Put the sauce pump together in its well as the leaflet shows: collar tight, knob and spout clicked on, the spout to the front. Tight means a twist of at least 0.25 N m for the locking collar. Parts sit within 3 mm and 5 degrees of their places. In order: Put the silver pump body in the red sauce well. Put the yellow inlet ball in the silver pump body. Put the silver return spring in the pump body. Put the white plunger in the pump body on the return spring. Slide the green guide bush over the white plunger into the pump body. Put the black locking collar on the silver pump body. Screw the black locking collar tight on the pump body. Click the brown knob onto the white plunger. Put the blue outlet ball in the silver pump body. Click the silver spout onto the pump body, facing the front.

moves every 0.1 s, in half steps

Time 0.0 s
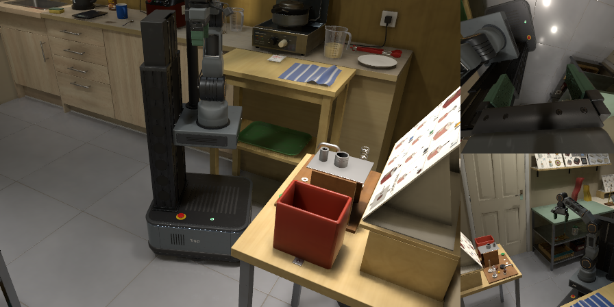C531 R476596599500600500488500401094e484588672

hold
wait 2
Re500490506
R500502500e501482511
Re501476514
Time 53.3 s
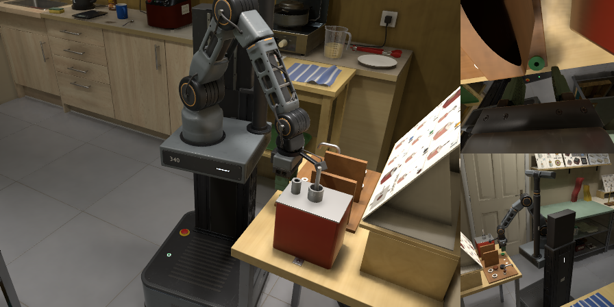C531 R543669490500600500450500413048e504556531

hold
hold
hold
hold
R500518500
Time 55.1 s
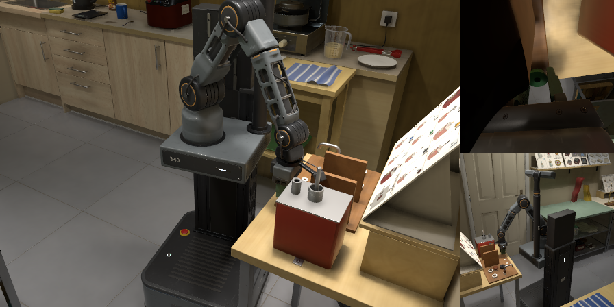C531 R543675490500600500450500413034e507558528

R500402500
R502398491
R506400481
R507406464
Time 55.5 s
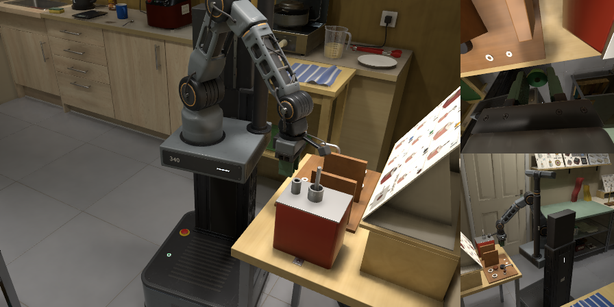C531 R543654489500600500450500413034e498552538

R508412447
R512420434
R515428424
R519436419
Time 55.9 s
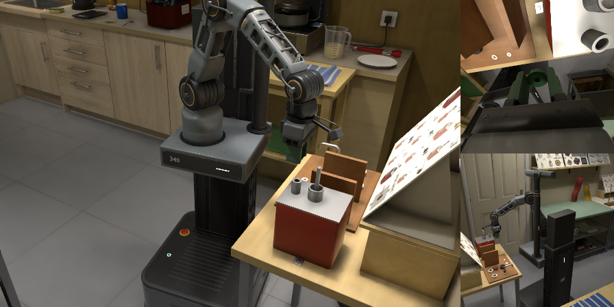C531 R546636476500600500450500413034e497552536

R520440417
R519440416
R517442415
R519446416
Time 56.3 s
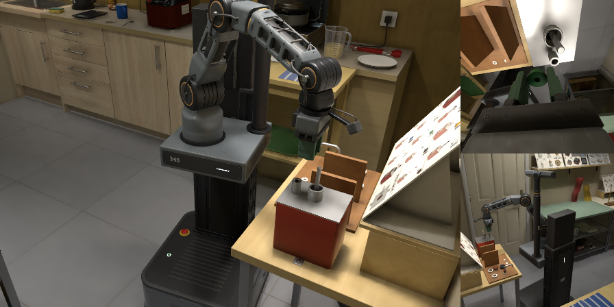C531 R549625460500600500450500413034e502557526

R521454426
R516484450
R506512474
R501518490
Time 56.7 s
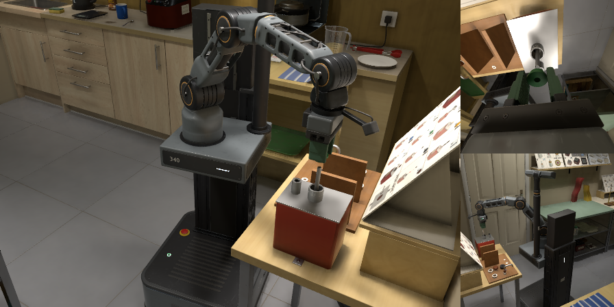C531 R553619447500600500450500413034e506564517

hold
hold
hold
R502512501
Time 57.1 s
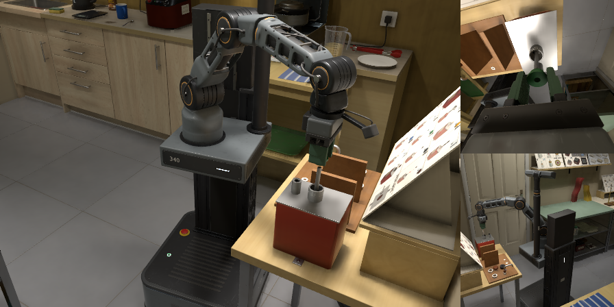C531 R553620447500600500450500413034e506564517

R502522501
R502526501
R500524500
R499532502
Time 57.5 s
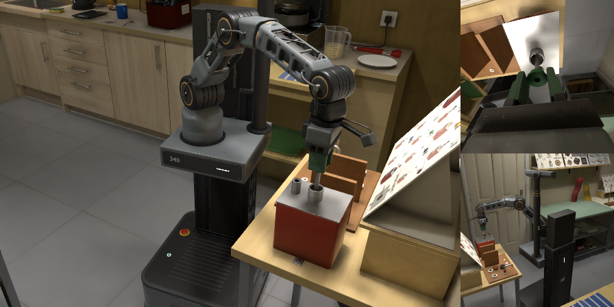C531 R553626447500600500450500413034e507565517

R499544502
R500548500
R501544498
R500534500
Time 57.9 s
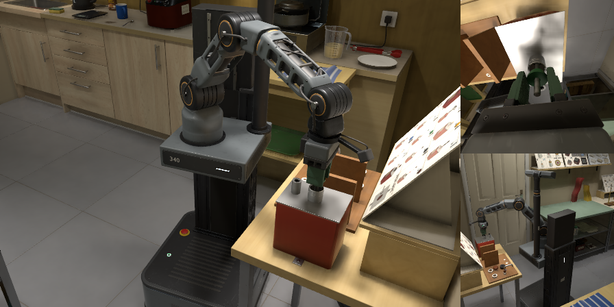C531 R553635447500600500450500413034e508566516

R499526502
R499520502
R499516502
R500510500
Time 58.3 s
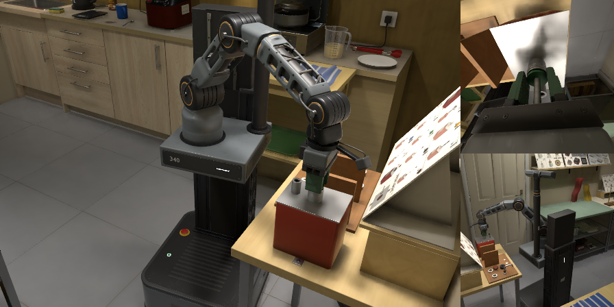C531 R553639447500600500450500413034e508566515

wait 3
R499500502500500500514
R499500502500500500512
hold
hold
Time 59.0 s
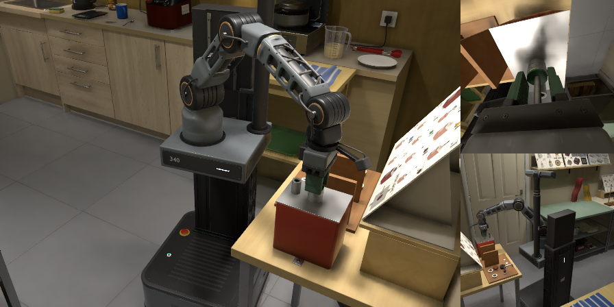C531 R553640447500600500450500413041e508566515

hold
hold
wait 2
R500468500
R502438501500502500514
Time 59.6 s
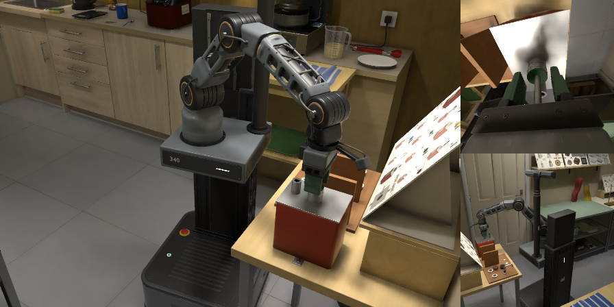C531 R553639447500600500450500413046e508566515

R506416518500504500500
R512420539500508500500
R522454566500514500500
R530498588500518500500
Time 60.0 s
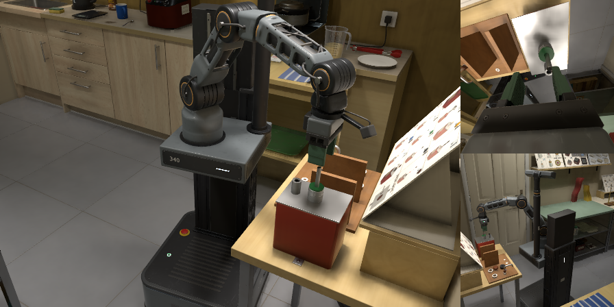C531 R556623455500600500445500416055e506560523

R535524595500520500500
R536530596501520498500
R536534599503520500500
R535536601502520501500
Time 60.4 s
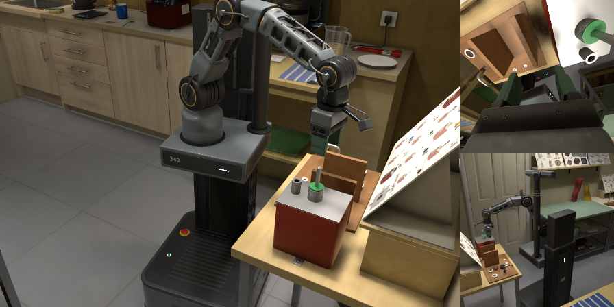C531 R563629476500600500433500425060e505555533

R534538602500520500500
R532536601501518498500
R533536597501518498500
R535536595500520500500
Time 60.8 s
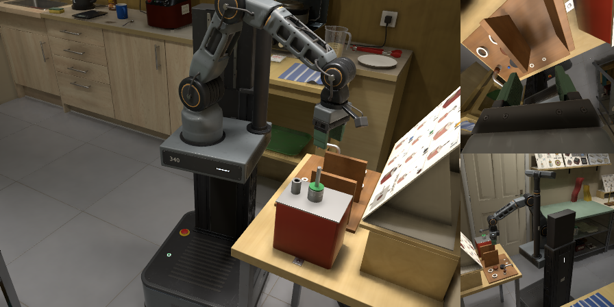C531 R569636495500600500425500434060e506553541

R535540595500520500500
R533546591501518498500
R529562580503516500500
R525578566503514500500
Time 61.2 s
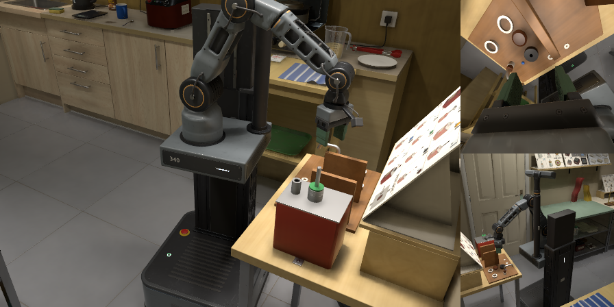C531 R577647516500600500415500447060e511554545

R516592540
R505596515
R499578502500500500500
R497554497
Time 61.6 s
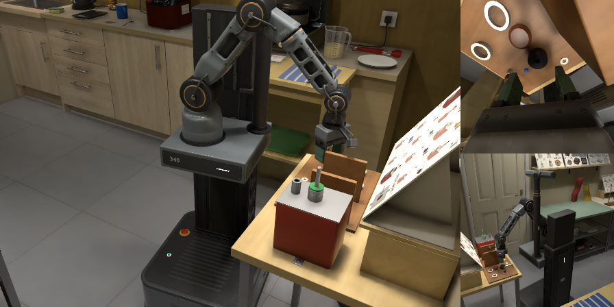C531 R579666521500600500414500450060e520560544

R498528499
hold
R500500500
hold
R500502500
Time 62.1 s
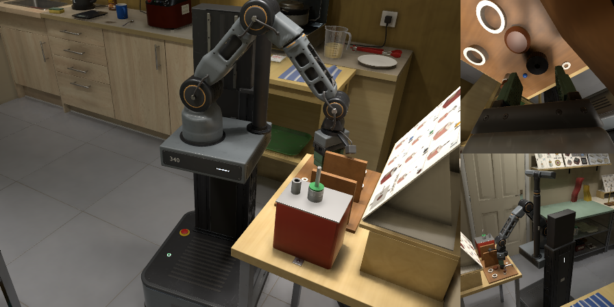C531 R579670521500600500414500450060e522561543

R500520500
R501538498
R501544498
R500540500500500500478
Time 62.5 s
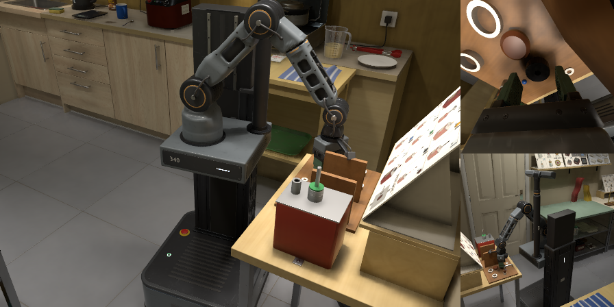C531 R579676521500600500414500450060e526564541

R499532502
R500522500
hold
R500502500
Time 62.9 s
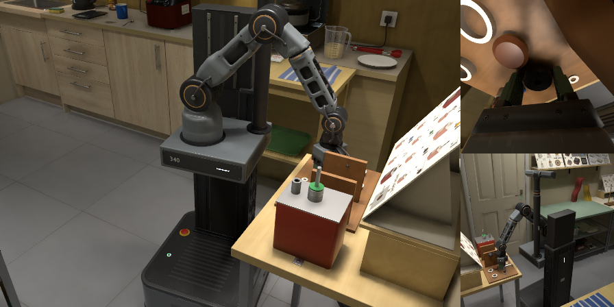C531 R579681521499600500414500450055e528566540

hold
hold
hold
hold
R498466499500500500490
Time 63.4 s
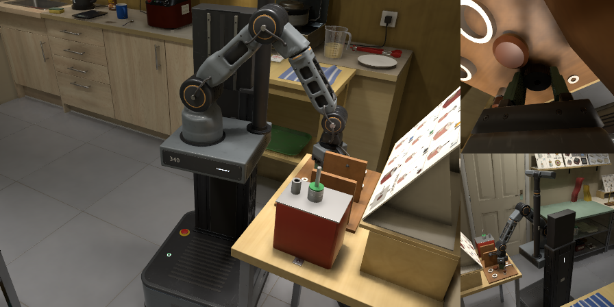C531 R579681521499600500414500450045e528566541

R498430499
R500404497
R500396494500496500500
R497390482500482500500
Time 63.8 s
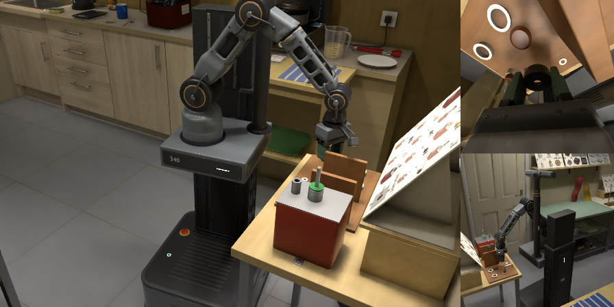C531 R579660520500600500415500447045e519559544

R490390468500464500500
R483404446500438500500
R474422428500416500500
R469438413499400502500
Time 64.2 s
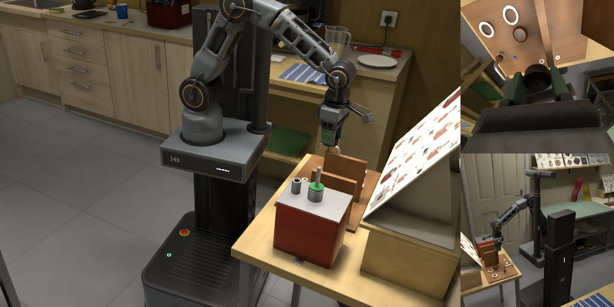C531 R575641508501600500451501413045e508553544

R466452408499392502500
R467458403499388502500
R465460402499388502500
R466460401500386500500
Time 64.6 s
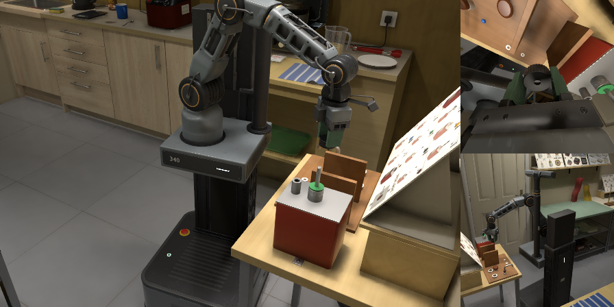C531 R568631487500600500530500404045e506554539

R466460401498386499500
R465458402498386499500
R465458405497388500500
R467458403497388500500
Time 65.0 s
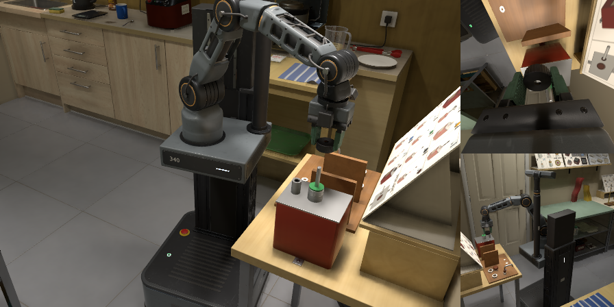C531 R561622467500600500590500457045e505556530

R465460402499388502500
R464468404500390500500
R466482413500400500500
R477510446498436499500
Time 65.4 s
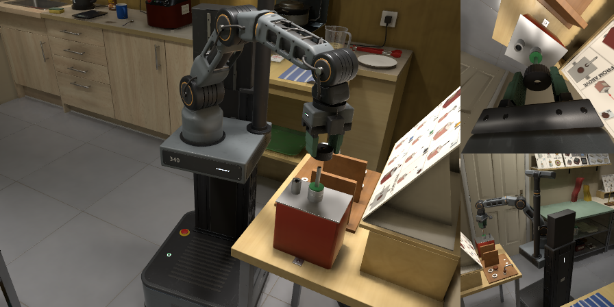C531 R553617448500600501595500530045e506563519

R491532482498474499500
R500526500
R502510501
hold
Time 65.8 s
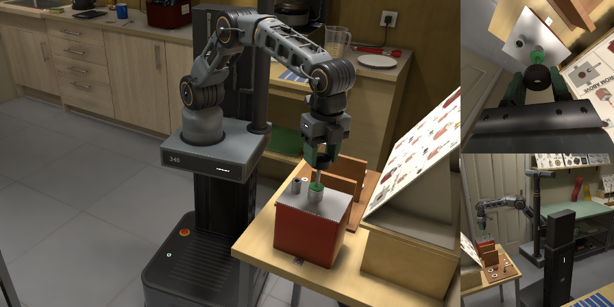C531 R553621447501600500594499535045e506564517

hold
R502516501
R502532501
R499534502
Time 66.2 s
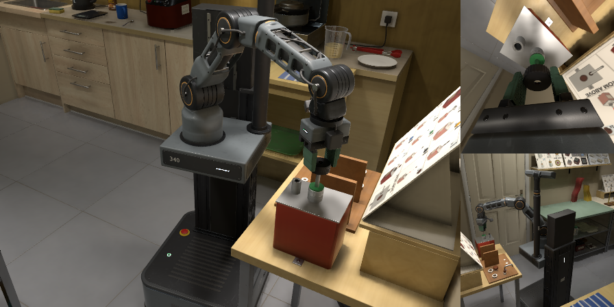C531 R553625447501600500594499535045e506564517

R497526500
R498526499
R500530497
R500536500
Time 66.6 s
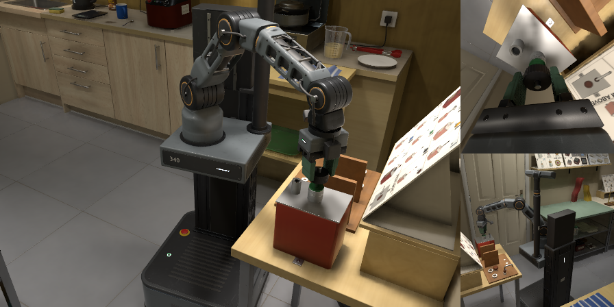C531 R553631447501600500594499535045e507565516

R499540502
R500534503499500502500
R499524502
R500512500500500500500
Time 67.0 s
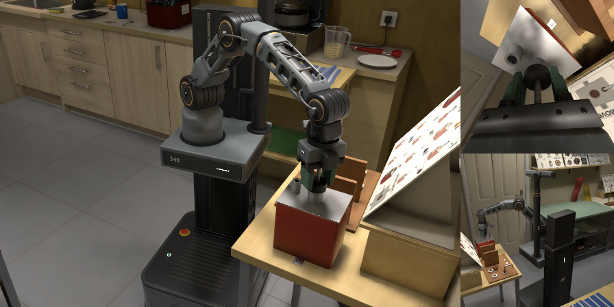C531 R553638447500600500594500535045e508566516

hold
hold
R500500500500550500500
R500500500500600500500
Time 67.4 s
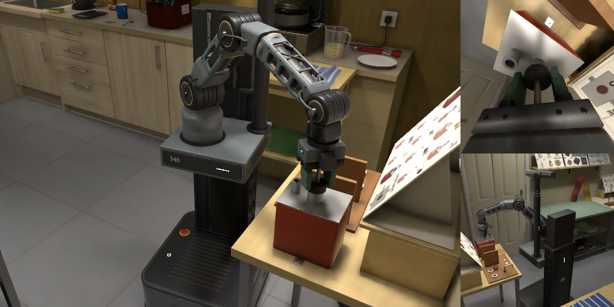C531 R553638447500600500599500511045e508566515

R500500500500620500500
R501500498500620500500
R501500498500622500500
R500500500500622500500
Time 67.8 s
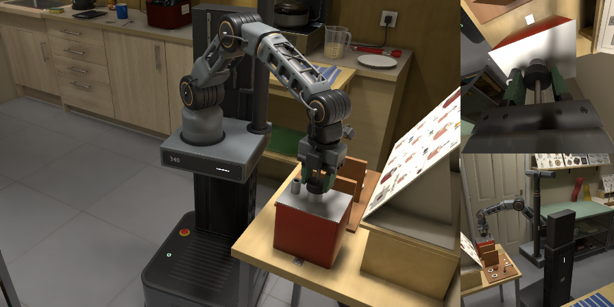C531 R554638447500600500571500430045e508566515

R500500500500622500500
R500500500500622500500
R500500500500622500500
R500500500500624500500
